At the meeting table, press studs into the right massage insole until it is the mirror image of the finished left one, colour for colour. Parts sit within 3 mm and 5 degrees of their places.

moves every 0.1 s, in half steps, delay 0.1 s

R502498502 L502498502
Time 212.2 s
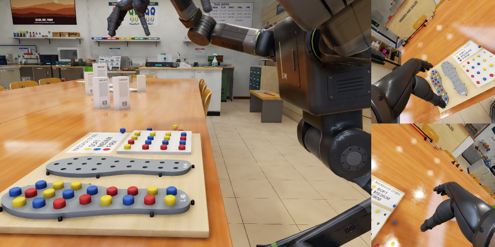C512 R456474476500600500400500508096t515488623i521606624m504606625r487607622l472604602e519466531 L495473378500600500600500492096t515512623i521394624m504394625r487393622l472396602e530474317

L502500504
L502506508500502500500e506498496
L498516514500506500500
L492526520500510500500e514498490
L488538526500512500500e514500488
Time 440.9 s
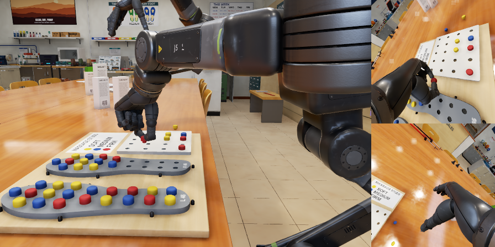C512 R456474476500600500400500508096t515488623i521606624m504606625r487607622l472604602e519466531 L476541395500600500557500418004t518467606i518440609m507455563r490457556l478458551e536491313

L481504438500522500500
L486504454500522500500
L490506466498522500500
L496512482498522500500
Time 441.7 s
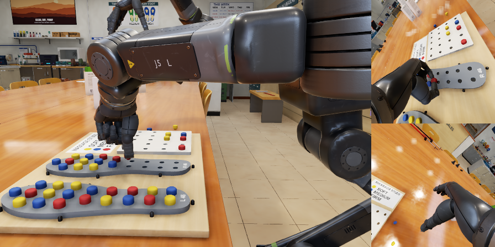C512 R456474476500600500400500508096t515488623i521606624m504606625r487607622l472604602e519466531 L470545380500600500531500405004t518467606i518441609m507455563r490457556l478458551e538492311

hold
L502500502
hold
L500498500
hold
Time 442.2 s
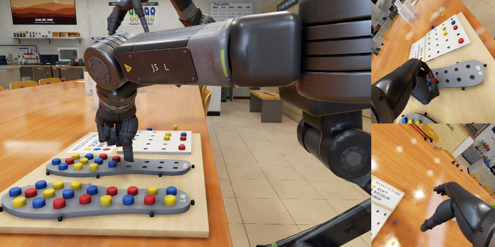C512 R456474476500600500400500508096t515488623i521606624m504606625r487607622l472604602e519466531 L471545380500600500527500404004t518467606i518441609m507455563r490457556l478458551e537493312

hold
L502498502
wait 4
L502496504
hold
hold
hold
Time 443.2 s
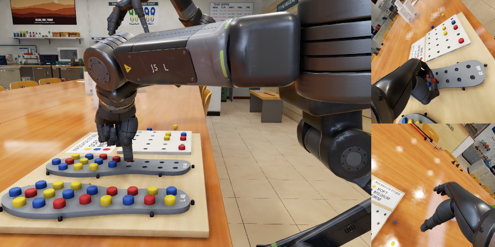C512 R456474476500600500400500508096t515488623i521606624m504606625r487607622l472604602e519466531 L470545380500600500527500404004t518467606i518441609m507455563r490457556l478458551e537493312

L502502502
L502506502
L502508502
L502506502
L502504502
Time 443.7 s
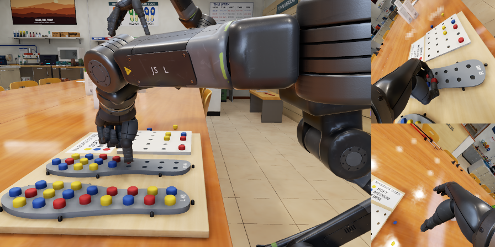C512 R456474476500600500400500508096t515488623i521606624m504606625r487607622l472604602e519466531 L470547380500600500527500404004t518467606i518441609m507455563r490457556l478458551e537493312

L502502502
L502500500
hold
hold
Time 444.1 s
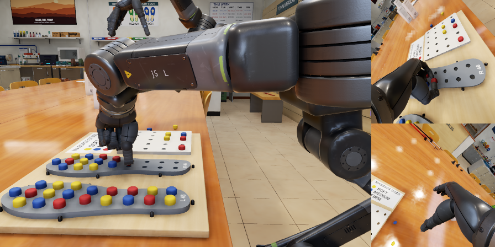C512 R456474476500600500400500508096t515488623i521606624m504606625r487607622l472604602e519466531 L471548380500600500527500404004t518467606i518441609m507455563r490457556l478458551e537494312

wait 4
L504498502
L504500502
L504502502
L502504502
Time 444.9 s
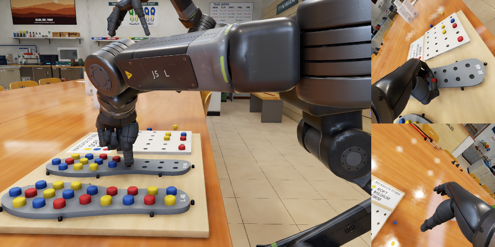C512 R456474476500600500400500508096t515488623i521606624m504606625r487607622l472604602e519466531 L471548380500600500527500404004t518467606i518441609m507455563r490457556l478458551e537494312

L502504502
L502508500
L502510500
L502514500
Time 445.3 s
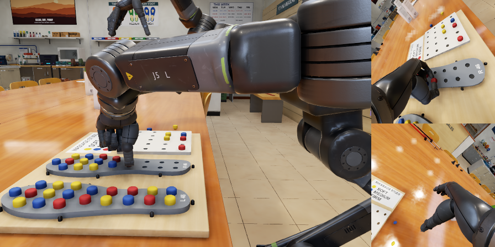C512 R456474476500600500400500508096t515488623i521606624m504606625r487607622l472604602e519466531 L471548380500600500527500404004t518467606i519441608m507455563r490457556l478458551e537494312

L502518500
L502520500
hold
L504514502
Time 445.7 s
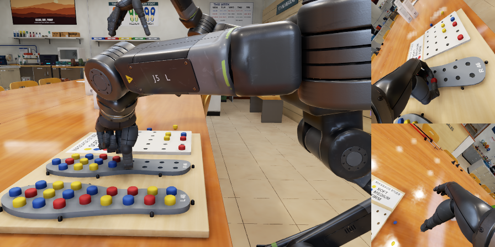C512 R456474476500600500400500508096t515488623i521606624m504606625r487607622l472604602e519466531 L470549380500600500527500404005t518468607i519441607m507455563r490457556l478458551e537494312

hold
hold
L504506502
L504502502
L504498502
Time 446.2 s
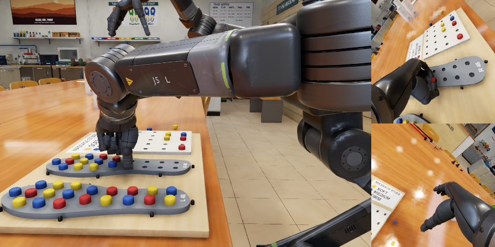C512 R456474476500600500400500508096t515488623i521606624m504606625r487607622l472604602e519466531 L470550380500600500527500404004t518467605i519440608m507455563r490457556l478458551e537494312

L504494502
L502492502
L502490502
hold
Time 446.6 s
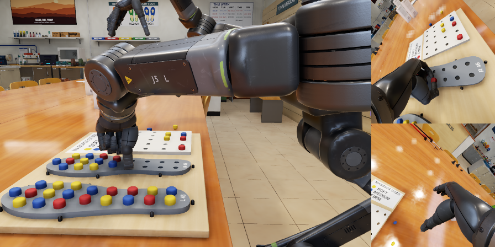C512 R456474476500600500400500508096t515488623i521606624m504606625r487607622l472604602e519466531 L471550380500600500527499404004t518467606i518440609m507455563r490457556l478458551e537494312

hold
hold
hold
hold
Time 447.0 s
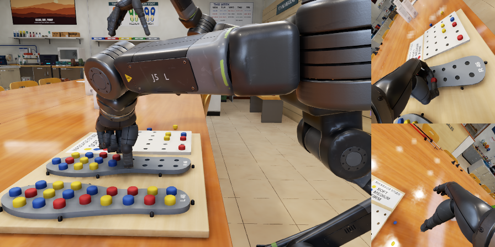C512 R456474476500600500400500508096t515488623i521606624m504606625r487607622l472604602e519466531 L471549380500600500527500404004t518467606i518440609m507455563r490457556l478458551e537494312

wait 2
L500500502
L500502502e498494502
L502504502
L502504502
L502506502
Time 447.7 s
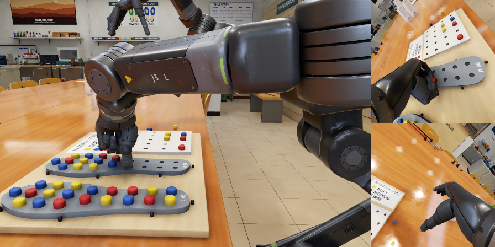C512 R456474476500600500400500508096t515488623i521606624m504606625r487607622l472604602e519466531 L470550380500600500527500404004t518467606i518440609m507455563r490457556l478458551e537493312

L502508502
L502510502t501494498
L502512502
hold
hold
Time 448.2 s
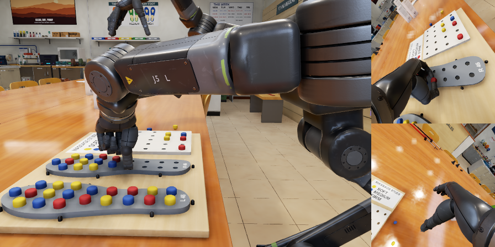C512 R456474476500600500400500508096t515488623i521606624m504606625r487607622l472604602e519466531 L470550380500600500527500404004t518467606i519440608m507455563r490457556l478458551e537494312

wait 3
L504508502t500497499i500505498
L504504502t500499500i500501500
L502502502t500501500i500499500
L502498504t500502501i500498500
L502496504t500504501i500498499
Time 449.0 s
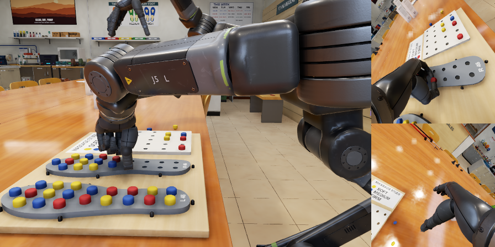C512 R456474476500600500400500508096t515488623i521606624m504606625r487607622l472604602e519466531 L470550380500600500527500404005t518468605i518439608m507455563r490457556l478458551e537494312

L502494502t500504502i500497500
L504490502t500504500i500497500
L504484502i500497500m500500501r500500501l500500501
L504478502t499500500m500501505r500500503l501502503
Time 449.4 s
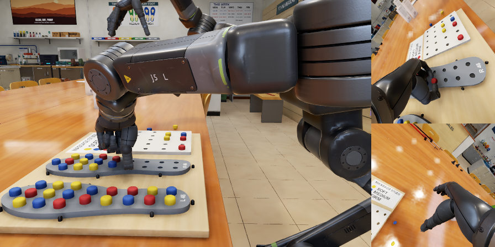C512 R456474476500600500400500508096t515488623i521606624m504606625r487607622l472604602e519466531 L470549380500600500527500404012t518472606i518436608m507455563r490457556l478458551e537493312

L504472502t499499500i499499500m500502507r500501503l500501503
L506466512500498502500m500501507r500502506l500502505
L510464526500494502500m499500506r500502505l500501504
L516474550500490500500r500500504l500500503
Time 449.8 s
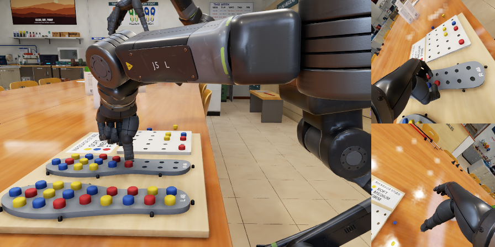C512 R456474476500600500400500508096t515488623i521606624m504606625r487607622l472604602e519466531 L471544381500600500528500404011t517472606i517435608m507457570r490459562l478460556e537492312

L523484570500488500500m500500503r500500502l501500502
L531494588500488500500r500500502
L539496600500486500500e466494524
L541496608500486500500l500500501
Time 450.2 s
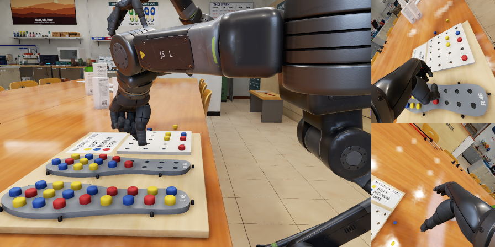C512 R456474476500600500400500508096t515488623i521606624m504606625r487607622l472604602e519466531 L475542395500600500535500407011t517472606i517434608m506457574r490460565l479461559e535492314

L543494610500486500500r500500501
L539498602500486500500
L533498592502486500500
L527502580502486500500
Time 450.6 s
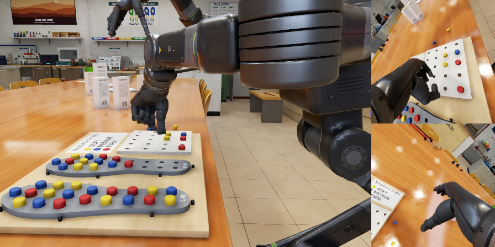C512 R456474476500600500400500508096t515488623i521606624m504606625r487607622l472604602e519466531 L483541415500600499544499410011t517472606i517434608m507457574r490460566l479461559e525491321

L523504566500486500500e460504544
L518510550500488500500
L514514534500492502500
L510520520500496500500
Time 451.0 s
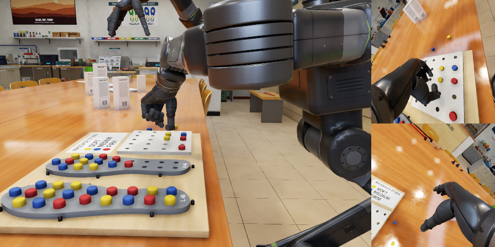C512 R456474476500600500400500508096t515488623i521606624m504606625r487607622l472604602e519466531 L487543427500600500551500414011t517472606i517434608m507457574r490460566l479461559e518492329

L508524508500498500500
L504522502
L502518500
L500512500
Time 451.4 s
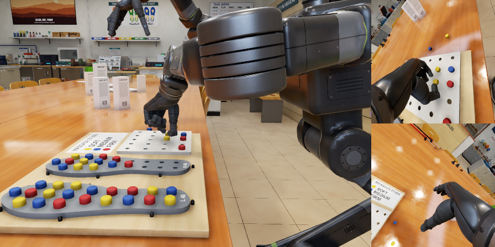C512 R456474476500600500400500508096t515488623i521606624m504606625r487607622l472604602e519466531 L488547429500600500553500415011t517472606i517434608m507457574r490460566l479461559e516495331

L502512500
L502508500
L502506500
hold
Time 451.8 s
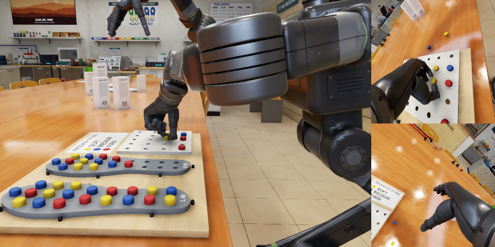C512 R456474476500600500400500508096t515488623i521606624m504606625r487607622l472604602e519466531 L487550429500600500553500415011t517472606i517434608m507457574r490460566l479461559e517497331

hold
L502498502
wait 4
Lt500495500i501505499
hold
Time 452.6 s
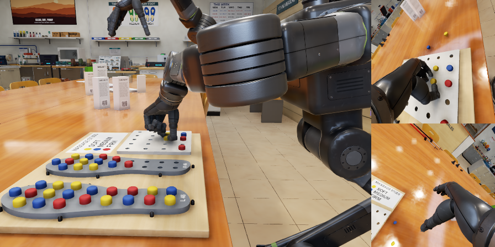C512 R456474476500600500400500508096t515488623i521606624m504606625r487607622l472604602e519466531 L488550429500600500553500415011t517472606i517434608m507457574r490460566l479461559e517497331

Li501505500
Lt500502500i500505500
Lt500503500i500505500
Lt500500499i500501499
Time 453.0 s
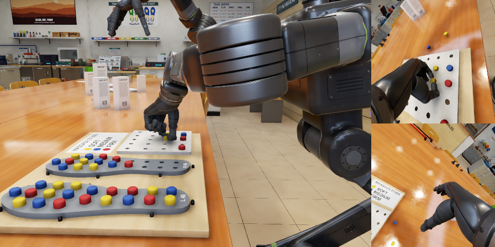C512 R456474476500600500400500508096t515488623i521606624m504606625r487607622l472604602e519466531 L488550429500600500553500415005t517469607i518440608m507457574r490460566l479461559e517497331

Lt501495498i501501498m500500497r500500497l500500497
Lt500496499i500500499
Lt500496499i500503499m500500497r500500497
Lm500500497r500500497l501499498
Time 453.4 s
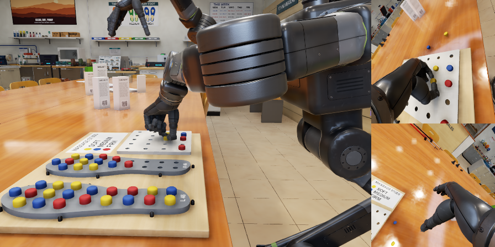C512 R456474476500600500400500508096t515488623i521606624m504606625r487607622l472604602e519466531 L487550429500600500553500415004t518468606i519440607m507457572r490460564l479461557e517497331

Lm500500497l501499498
Lm500500497r500500497l500499498
hold
Lm500499498r499499498l500500498
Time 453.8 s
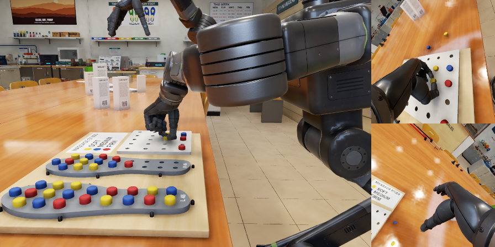C512 R456474476500600500400500508096t515488623i521606624m504606625r487607622l472604602e519466531 L488550429500600500553500415004t517468606i518440608m507457568r490460560l479459554e517497331

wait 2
L502496502
L502492502
L504484502
L504478500
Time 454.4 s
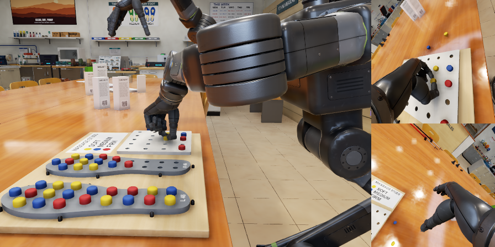C512 R456474476500600500400500508096t515488623i521606624m504606625r487607622l472604602e519466531 L488550429500600500553500415004t517468606i518440608m507456566r490459559l479459553e516497332

L504472500
L500468496
L494468484500498500500
L488470466500496500500e516476476
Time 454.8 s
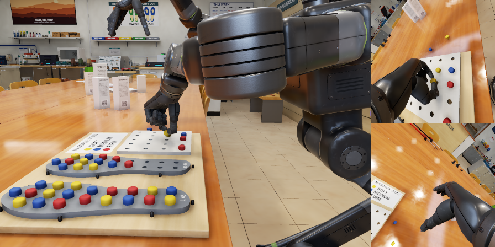C512 R456474476500600500400500508096t515488623i521606624m504606625r487607622l472604602e519466531 L488545429500600500553500415004t517468606i518440608m507456566r490459559l479460553e516495331

L480480448500494500500
L475486436500494500500
L471494428500492500500
L471498428500492500500
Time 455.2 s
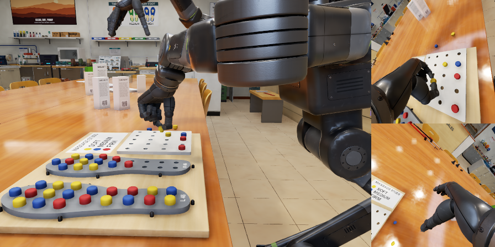C512 R456474476500600500400500508096t515488623i521606624m504606625r487607622l472604602e519466531 L484541420500600500555500417004t517468606i518440608m507456566r490459559l479460553e521491325

L473500426500492500500
L477498426500492500500
L477496424500492500500
L475496426498492500500
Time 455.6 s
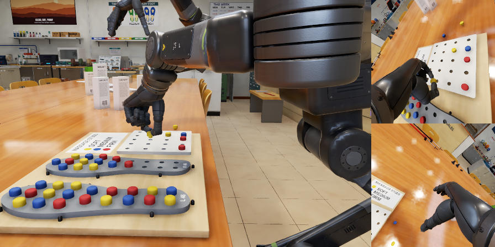C512 R456474476500600500400500508096t515488623i521606624m504606625r487607622l472604602e519466531 L479541406500600500560500420004t517468606i518440608m507456566r490459559l479460553e530491317

L475498434498492500500
L477502442500492500500e526492482
L482506452500492500500
L486510464500492500500
